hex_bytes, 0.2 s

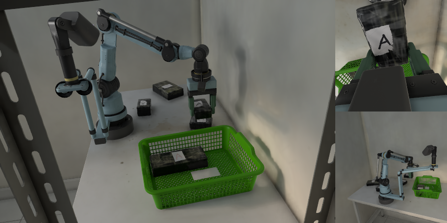R 87 447 865, -1 100 1, 100 1 8, 65. Camera 581, -4 45 89, 100 9 0

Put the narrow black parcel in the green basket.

5C17947A37ED7F97D668F
